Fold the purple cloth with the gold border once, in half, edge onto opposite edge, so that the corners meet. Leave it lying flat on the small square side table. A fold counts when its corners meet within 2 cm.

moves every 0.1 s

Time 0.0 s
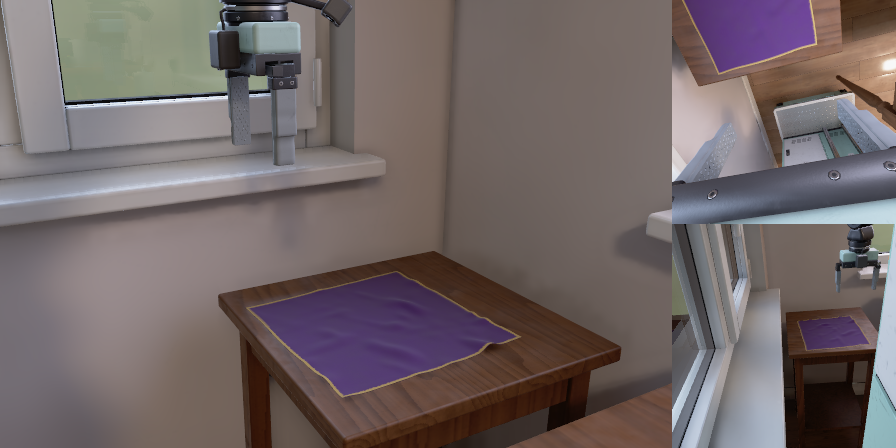C518 R482533417500600500548500412110e452429352

R499499500500500500460
R499506508500499500460
R500517520500498500460
R501528530500498500500
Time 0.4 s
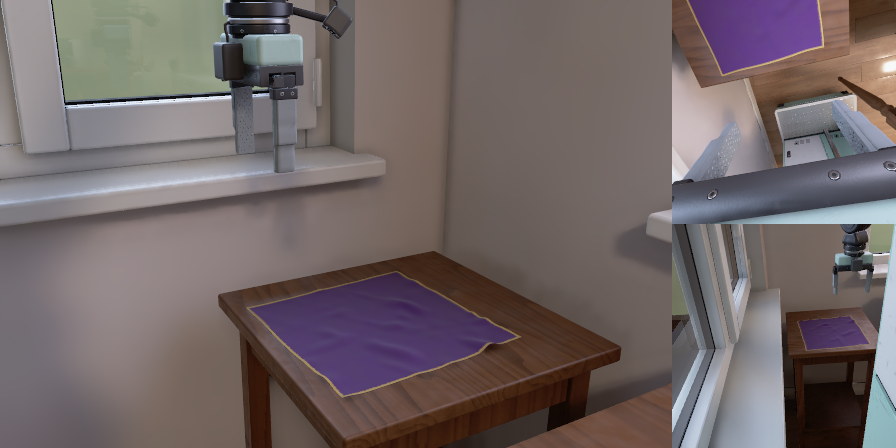C518 R483537423500600500549500413084e453432355

R501535535500498500465
R501540535500498499500
R501543533501498499500
R501544529501498500500
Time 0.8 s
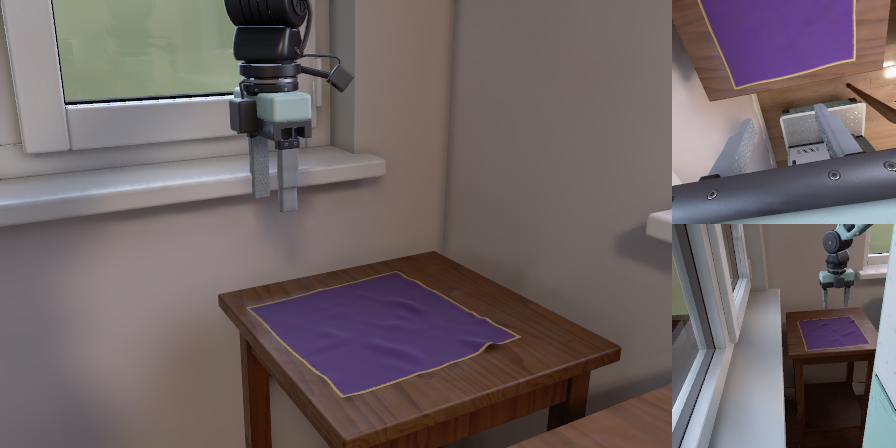C518 R484554436500600500552500414064e459445369

R501547525501498500500
R501544520
R500540515
R500527510
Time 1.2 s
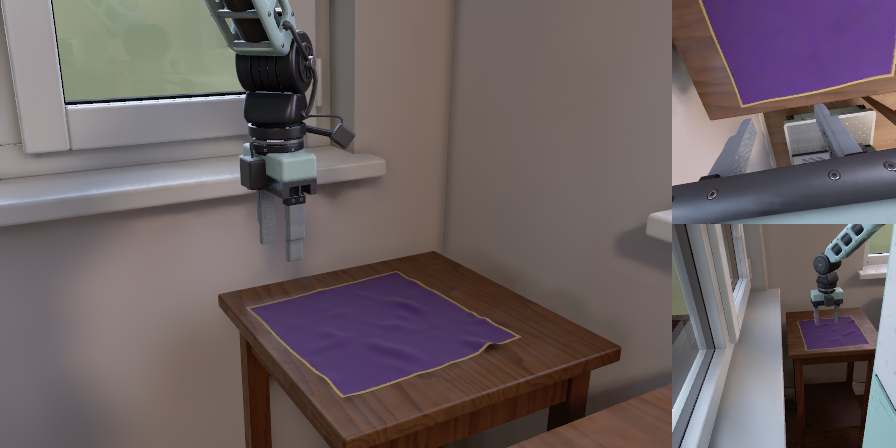C518 R484572444500600500553500415064e462459380

R499512504
hold
R499499500500499500500
hold
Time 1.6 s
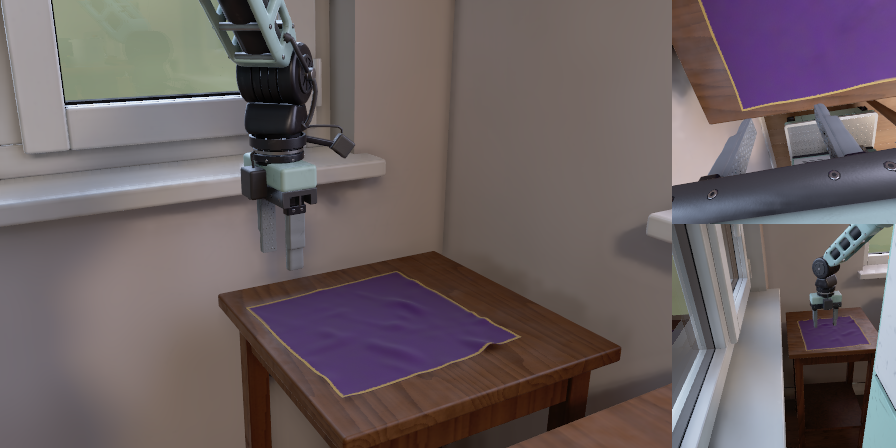C518 R484573445500600500553500415064e462462381

hold
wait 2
R499498499
R498497499
hold
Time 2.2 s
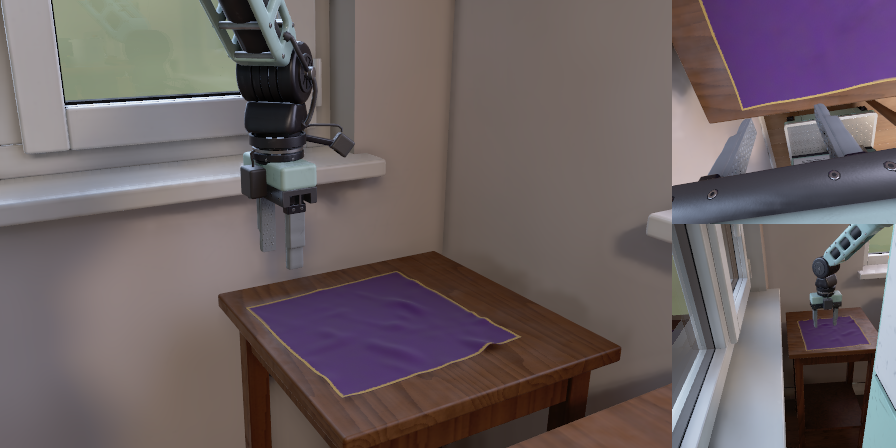C518 R484573445500600500553500415064e462462381

hold
hold
R500500499
R500505499e501506500
R499513500e501514499
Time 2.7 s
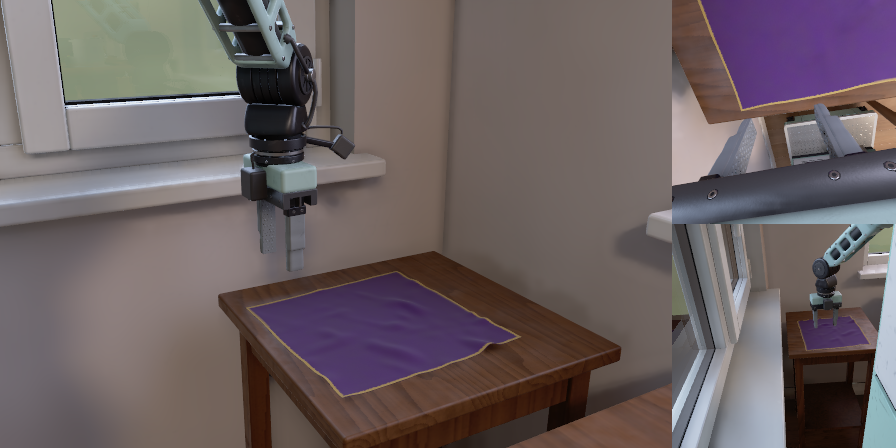C518 R484574445500600500553500415064e462462381

R499521500e501522500
R499526500e501525501
R500526499e500525502
R499523500e500523501
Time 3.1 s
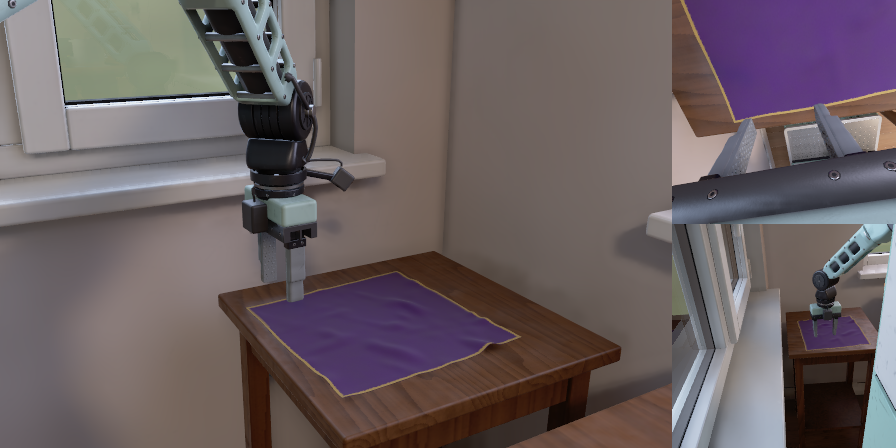C518 R484585445500600500553500415064e463472382

R499520500e500521500
R499519500e500520499
R500516499e499518498
R500509499e499513498
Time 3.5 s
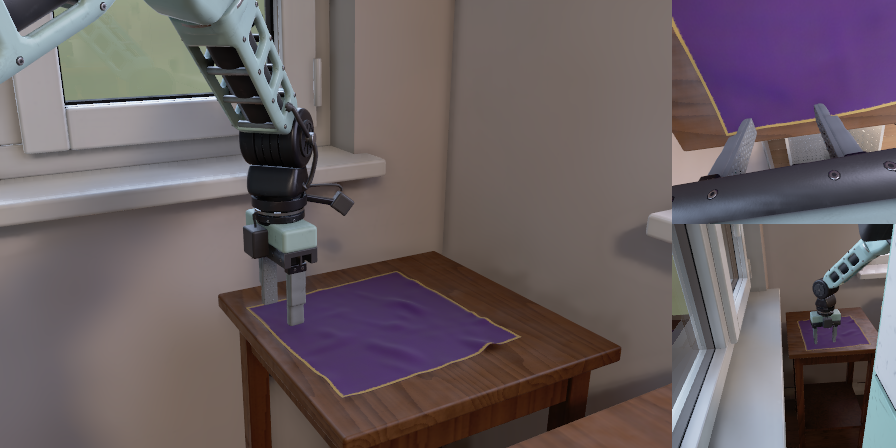C518 R484593445500600500553500415064e463480381

Re499505498
R499498500
hold
hold
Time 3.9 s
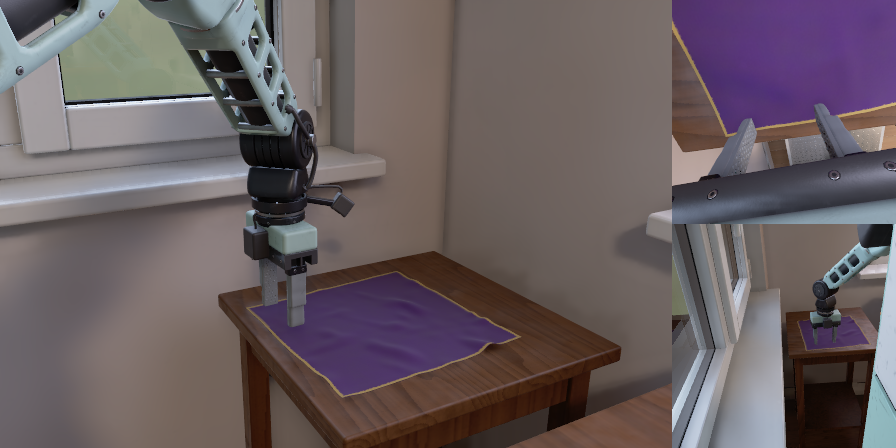C518 R484593445500600500553500415064e462481381

R491498513500501500464
R483497526
R478501533
R482506529500500499500
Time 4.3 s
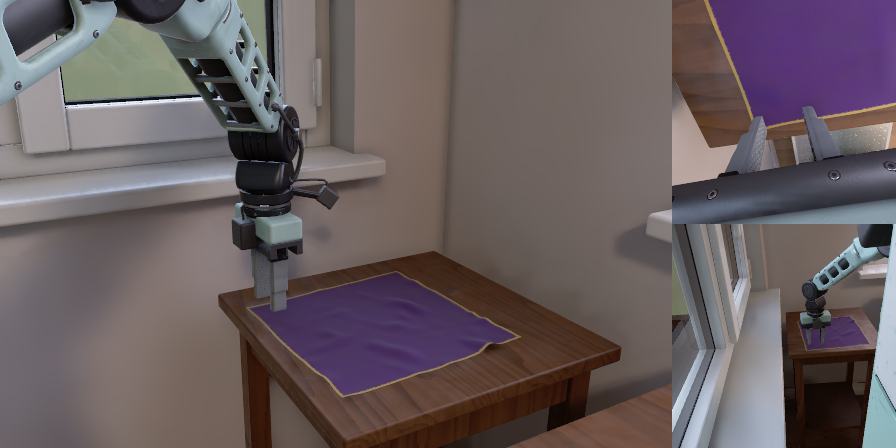C518 R478593454500600500553500415029e459485386

R488506519
hold
hold
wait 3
R499500500
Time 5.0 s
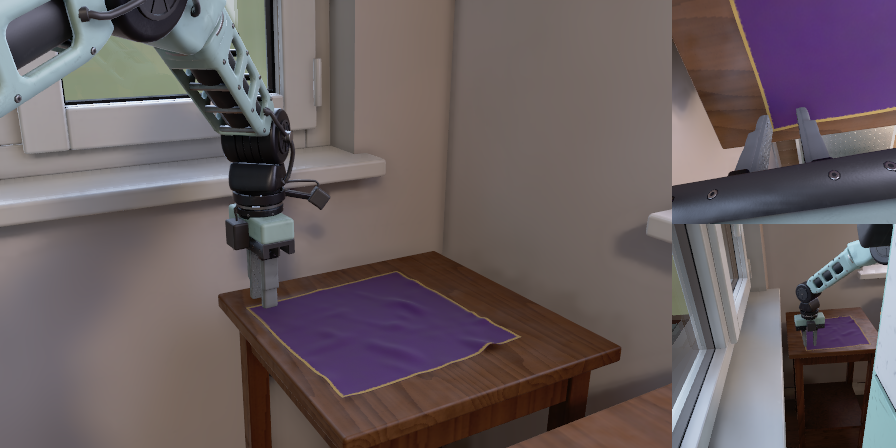C518 R476594458500600500553500415028e457489389

R500503500
R500505501
R500505500
R499505500
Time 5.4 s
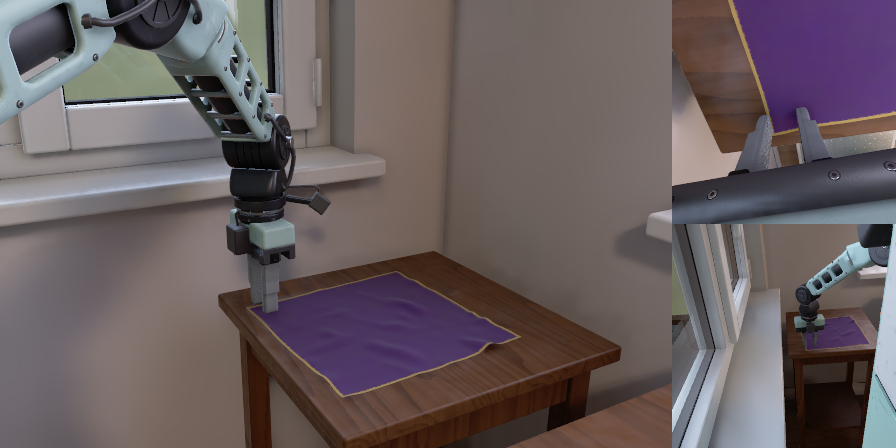C518 R476596458500600500553500415028e457490389

R499505500
R499505500
R500505500
R500499499
hold
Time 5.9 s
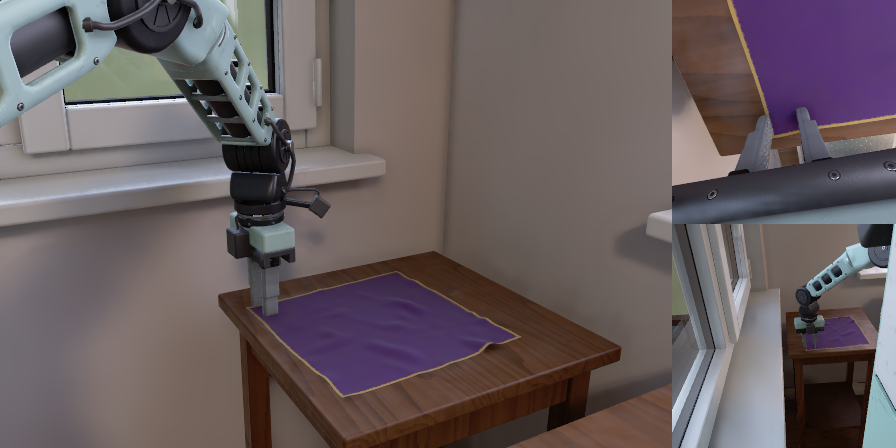C518 R476597458500600500553500415028e457491390

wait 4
R499500500
R499501500500501500490
R499501499500501500490
R499501499500500500490
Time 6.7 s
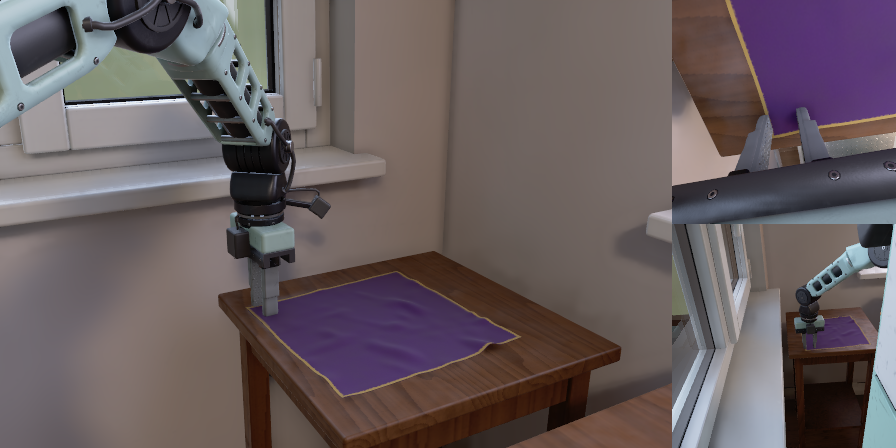C518 R476597458500600500552500415019e457491390

hold
R500501499500500500491
R500501499500500500491
R499501500500500500495
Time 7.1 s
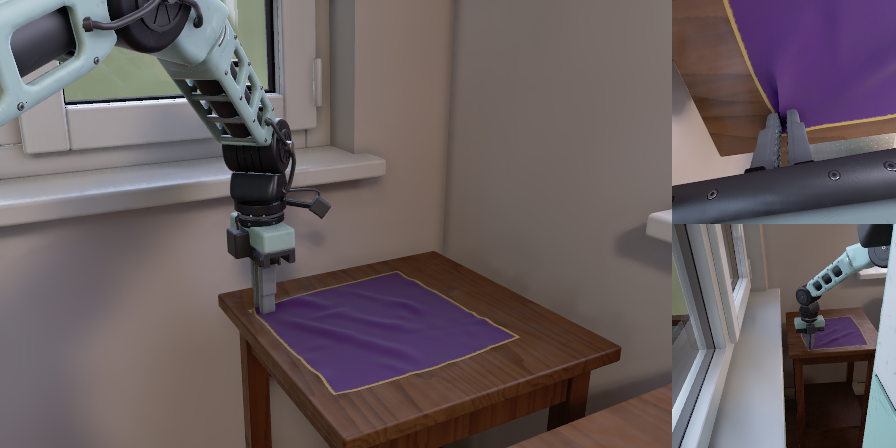C518 R476597458500600500552500415002e457491390

hold
hold
R499501499
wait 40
R499500499
R500495499
R500487498
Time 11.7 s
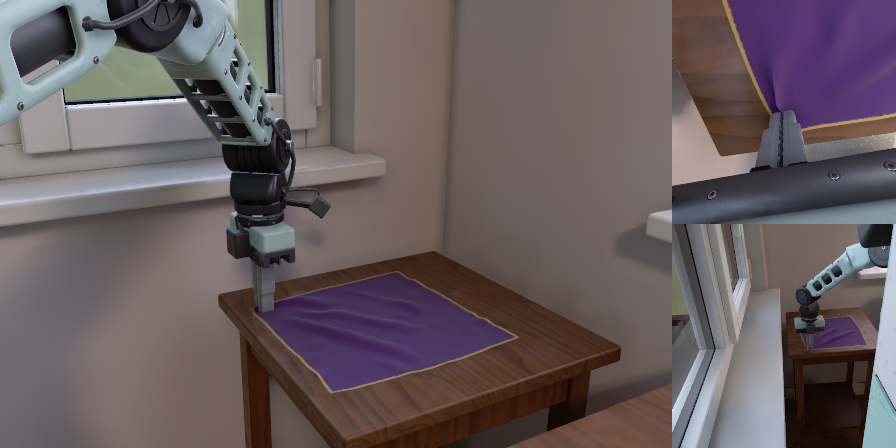C518 R476597458500600500552500415002e457491390

R502479496
R503476494
R502484494
hold
